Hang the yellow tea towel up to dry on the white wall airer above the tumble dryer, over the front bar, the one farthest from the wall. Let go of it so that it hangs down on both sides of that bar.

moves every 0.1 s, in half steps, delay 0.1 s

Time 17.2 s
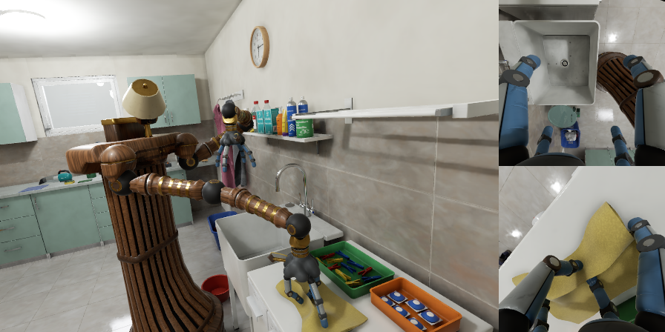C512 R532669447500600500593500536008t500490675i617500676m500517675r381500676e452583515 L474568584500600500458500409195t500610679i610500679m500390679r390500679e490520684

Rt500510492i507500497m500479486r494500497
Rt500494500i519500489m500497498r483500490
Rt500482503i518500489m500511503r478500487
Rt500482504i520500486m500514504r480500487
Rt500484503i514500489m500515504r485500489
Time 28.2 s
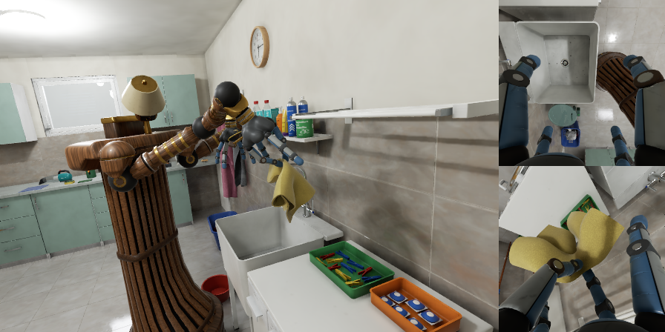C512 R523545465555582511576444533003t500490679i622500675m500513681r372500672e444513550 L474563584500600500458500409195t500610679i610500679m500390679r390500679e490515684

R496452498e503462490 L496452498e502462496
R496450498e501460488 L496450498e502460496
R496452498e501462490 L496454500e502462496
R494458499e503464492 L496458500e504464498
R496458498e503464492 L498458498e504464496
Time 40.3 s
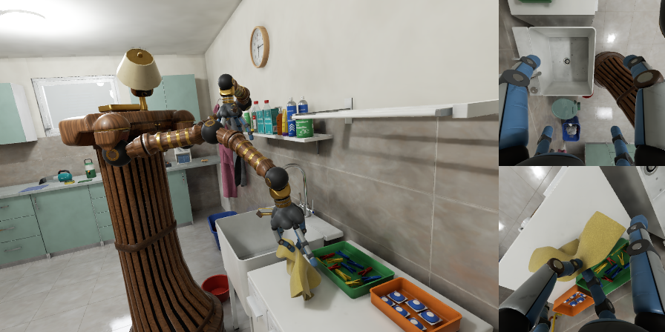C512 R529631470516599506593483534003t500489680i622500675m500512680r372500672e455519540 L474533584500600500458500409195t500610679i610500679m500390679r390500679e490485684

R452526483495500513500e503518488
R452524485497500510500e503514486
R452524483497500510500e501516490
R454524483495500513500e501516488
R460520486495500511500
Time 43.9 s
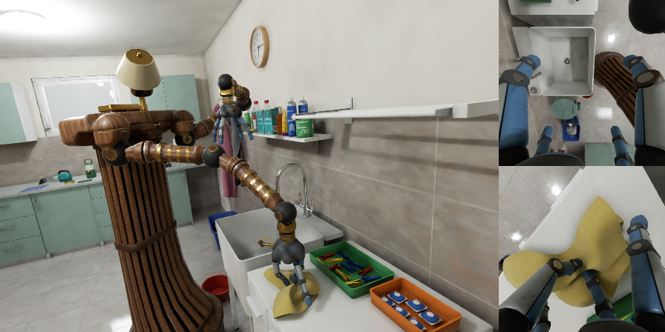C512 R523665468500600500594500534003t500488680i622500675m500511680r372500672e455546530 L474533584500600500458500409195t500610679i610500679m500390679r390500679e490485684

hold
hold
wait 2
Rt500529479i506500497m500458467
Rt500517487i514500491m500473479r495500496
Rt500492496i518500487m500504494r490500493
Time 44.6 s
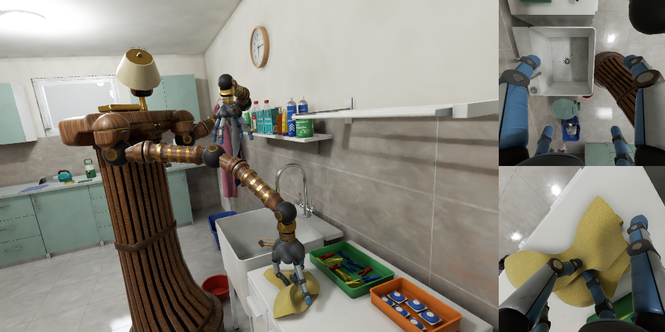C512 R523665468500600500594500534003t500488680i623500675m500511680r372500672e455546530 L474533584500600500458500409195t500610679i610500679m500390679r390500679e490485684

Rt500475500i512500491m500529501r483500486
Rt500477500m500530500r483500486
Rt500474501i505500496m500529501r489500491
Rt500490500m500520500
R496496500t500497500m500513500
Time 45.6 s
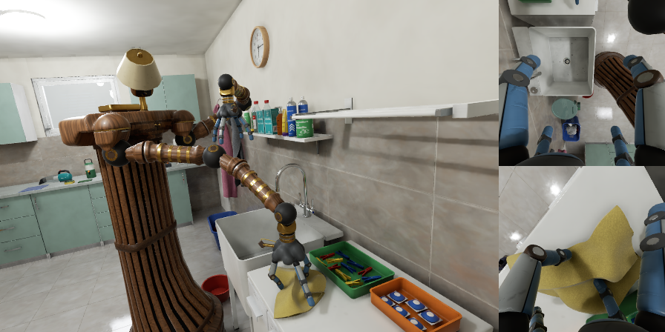C512 R524666468500600500594500534068t500460679i643500661m500548678r357500660e455546531 L474533584500600500458500409195t500610679i610500679m500390679r390500679e490485684

Rm500495501
Ri502500498m500494501
Rm500495500r496500496
Rm500495500
hold
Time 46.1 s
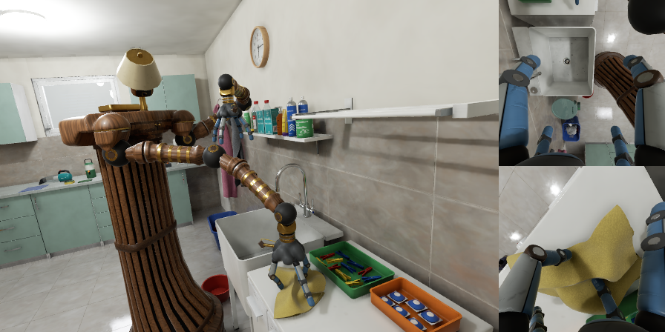C512 R524666468500600500594500534062t500460679i644500659m500542680r357500660e455546531 L474533584500600500458500409195t500610679i610500679m500390679r390500679e490485684

Rr497500497
Rm499498499
R496496498r497500497
Rm500499499
R498496500m500501500
Rr497500497
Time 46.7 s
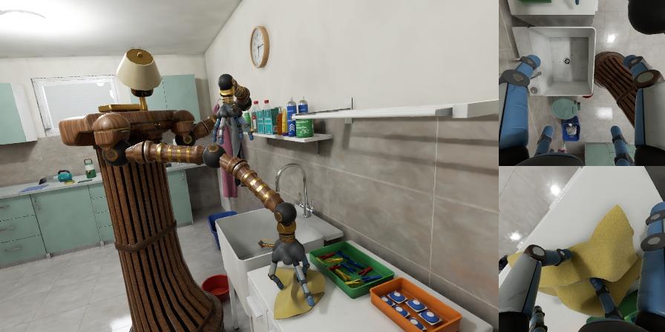C512 R524666468500600500594500534058t500460679i644500659m499538678r358500661e455546531 L474533584500600500458500409195t500610679i610500679m500390679r390500679e490485684

hold
R496496498m500502500
Rr497500497
hold
R496496500r497500497
R496486500r497500497
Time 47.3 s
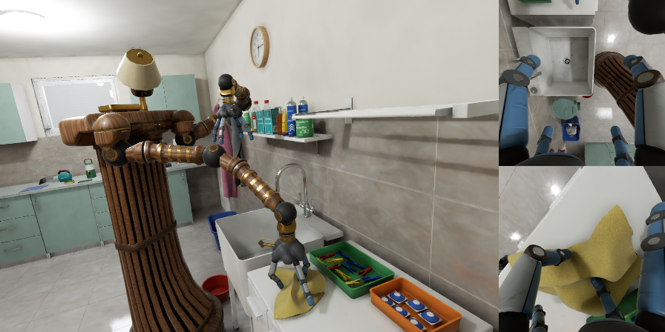C512 R524666468500600500594500534060t500460679i644500659m500540678r360500663e455546531 L474533584500600500458500409195t500610679i610500679m500390679r390500679e490485684

R498474500r494500494
R498460500
R496450498
R496448498
R496450498
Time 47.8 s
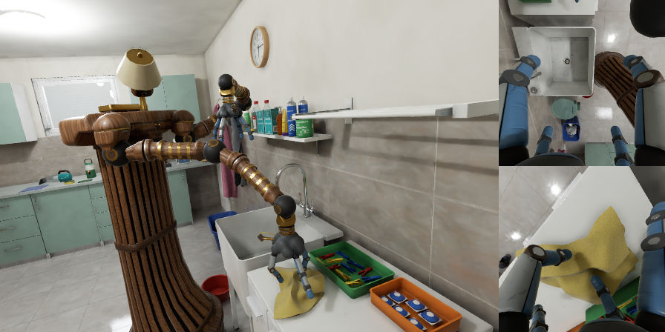C512 R524658468500600500594499534060t500460679i644500659m500540678r360500663e455540533 L474533584500600500458500409195t500610679i610500679m500390679r390500679e490485684

R496462500
R498474498
R498488498
hold
R496498498
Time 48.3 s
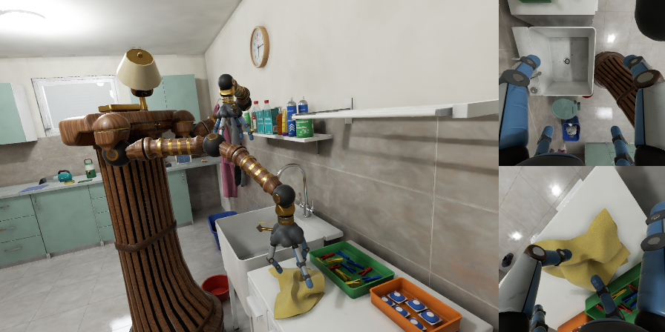C512 R524649468500600500594500534060t500460679i644500659m500540678r360500663e456534535 L474533584500600500458500409195t500610679i610500679m500390679r390500679e490485684

hold
R496498500t500504499i502500498m500498500
R501498506t500505499m500496500
R507500511t500504500
R514504521t500500501m501500500
R519506530t500506498i501500499m500491497r496500496
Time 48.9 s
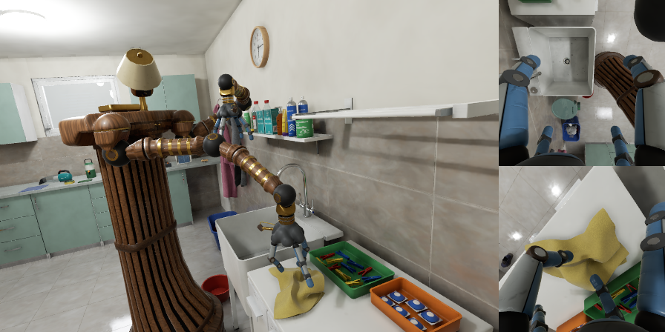C512 R525649470500600500594500534053t500464679i644500660m500537679r360500663e456534536 L474533584500600500458500409195t500610679i610500679m500390679r390500679e490485684

R522506534t500501500i503500498m500499501r494500495
R524504536t500506498i502500498m500493498r495500496
R522504534t500498501i503500497m500502502r497500497
R521504532r497500497
R515504525i501500499m500503501
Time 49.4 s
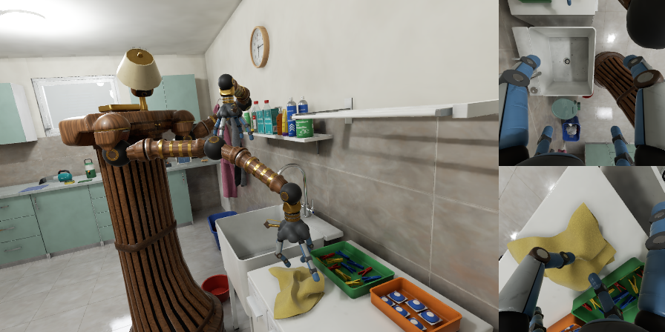C512 R532651479500600500594500534044t500469678i645500658m500532678r356500660e456538538 L474533584500600500458500409195t500610679i610500679m500390679r390500679e490485684

R508502515
hold
R498498500
hold
hold
R496504500t500503500m500498500
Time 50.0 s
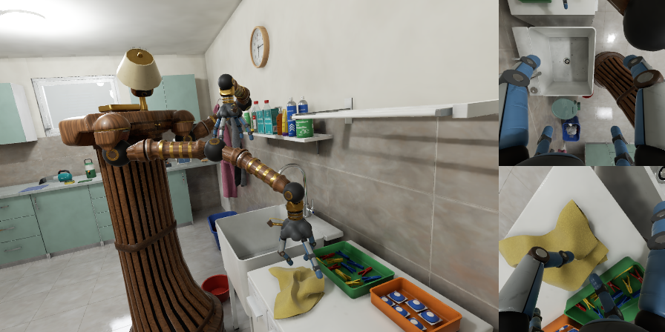C512 R535652483500600500594500534049t500466679i646500657m500535679r354500658e456540539 L474533584500600500458500409195t500610679i610500679m500390679r390500679e490485684

R496510500t500505500m500496500
R496516500t500505500m500496500
R496522502t500505500m500495500
R496524502m500495500
R496524502t500502499m500497499
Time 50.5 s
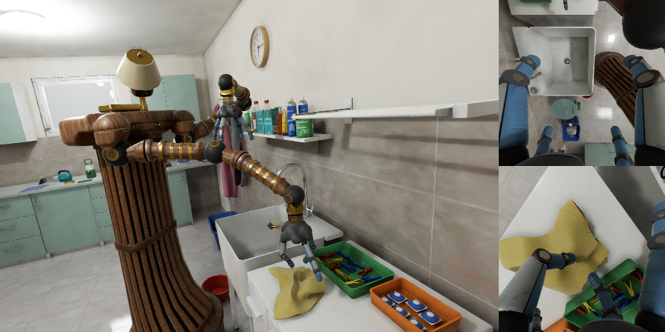C512 R535656483500600500594500534040t500471679i646500657m500531679r354500658e455543538 L474533584500600500458500409195t500610679i610500679m500390679r390500679e490485684

R496524500t500510495i495500504m500486493r504500504
R496524500t500503499i500500501m500496499r500500501
R496524500t500507497i496500504m500490496r505500504
R498522500t500509495i493500506m500486493r505500504
R496518498t500495502i502500498m500506503r497500497
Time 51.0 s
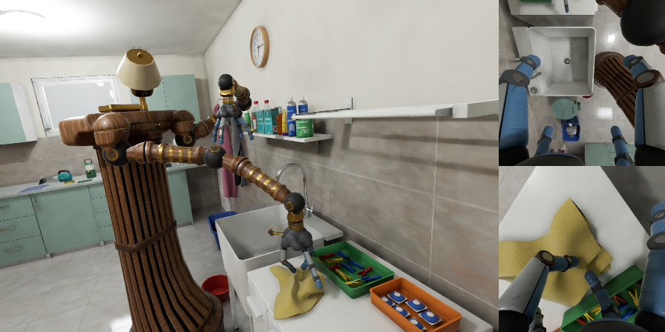C512 R535663484500600500594500534023t500478676i644500659m500521676r357500660e455548536 L474533584500600500458500409195t500610679i610500679m500390679r390500679e490485684

R496514498t500490505r497500497
Rt500487507m500513507r495500496
Rt500492504
hold
Rt500497501r495500496
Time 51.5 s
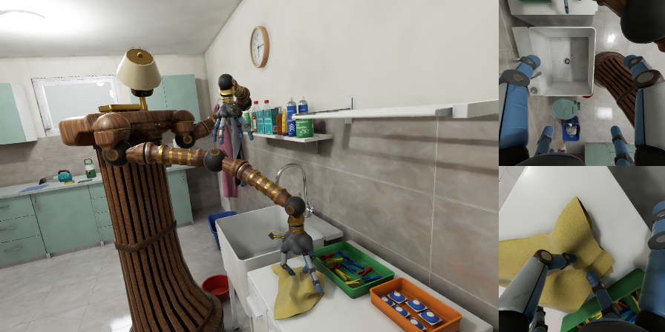C512 R535666484500600500594500534035t500472680i646500657m500526679r360500663e454551535 L474533584500600500458500409195t500610679i610500679m500390679r390500679e490485684

Rt500499500r496500496
hold
R496500498t500505499m500497500
R496504498t500508499m500495500
R496508500t500508499m500495500
Rt500507499m500494500
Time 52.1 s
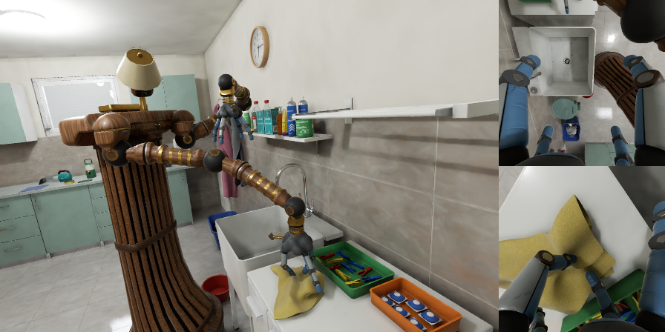C512 R535667483500600500594500534029t500475680i646500657m500524679r359500662e454552534 L474533584500600500458500409195t500610679i610500679m500390679r390500679e490485684

Rt500506499m500494499
Rt500506500m500494500
Rt500505500m500494500
Rt500506500m500494500
Rt500507499m500492499
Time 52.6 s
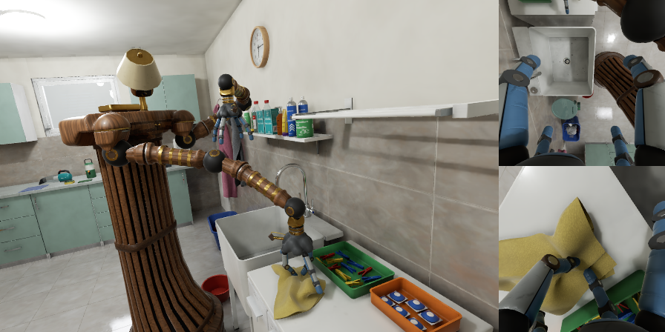C512 R535668484500600500594500534016t500482680i646500657m500518681r359500662e454552534 L474533584500600500458500409195t500610679i610500679m500390679r390500679e490485684

R496500498t500502499m500491498
Rt500504498m500493497
Rt500514492i496500503m500479487r497500498
Rt500525486i493500506m500466476r501500501
Rt500528481i492500506m500460468r505500504
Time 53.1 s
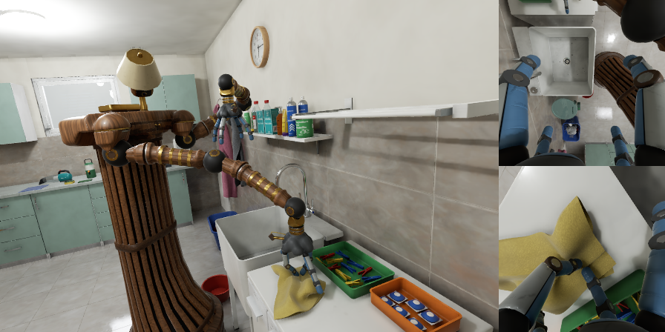C512 R535668484500600500594500534000t500492676i644500659m500508677r358500661e454552534 L474533584500600500458500409195t500610679i610500679m500390679r390500679e490485684

Ri492500506m500467473r508500507
Rt500520485i492500506r509500507
Ri492500505r507500505
Ri492500505r506500504
Ri492500505
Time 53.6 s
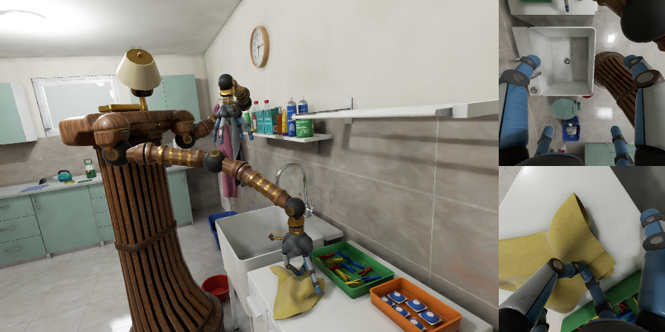C512 R535668483500600500594500534000t500494675i632500668m500506676r368500669e454552534 L474533584500600500458500409195t500610679i610500679m500390679r390500679e490485684

Ri493500504r504500502
Ri493500504r505500503
Ri493500504r505500503
Ri494500503r506500503
Ri494500503
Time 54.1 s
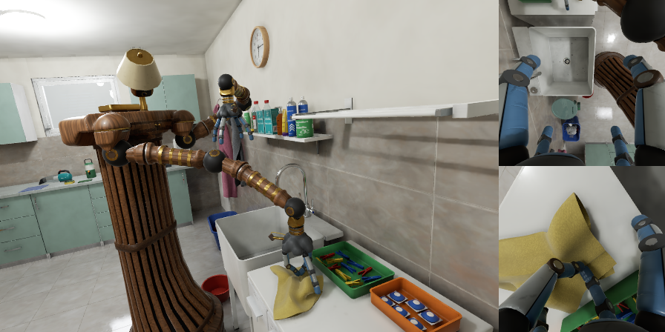C512 R535668483500600500594500534000t500494676i621500674m500507676r373500672e454552534 L474533584500600500458500409195t500610679i610500679m500390679r390500679e490485684

Ri495500503r505500502
Ri497500502r506500503
Rr506500503
Rr506500503
hold
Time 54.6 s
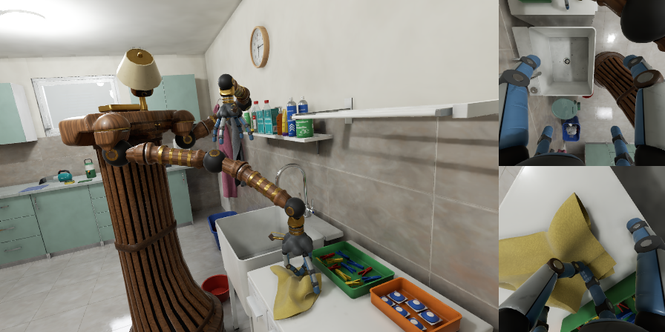C512 R535668483500600500594500534000t500494676i616500677m500507676r380500675e454552534 L474533584500600500458500409195t500610679i610500679m500390679r390500679e490485684

Rr504500502
hold
R494498501t500520485m500468474
R494492501t500510491i508500496m500479483r494499497
R496484500t500491499i519500489m500503496r483499490
R498472498t500478504i523500486m500521503r478499486e501486490
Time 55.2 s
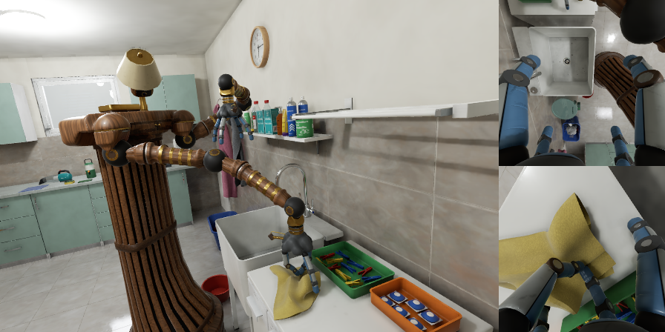C512 R534667484500600500594500534000t500493675i619500675m500506675r380500675e454551535 L474533584500600500458500409195t500610679i610500679m500390679r390500679e490485684

R498460498500502500500t500480504i519500487m500524504r480500486
R493460495500508500500t500485503i513500490r486500489
R493466491500516500500i508500493
R493474487500524500500t500498500i505500496
R492478483500530500500
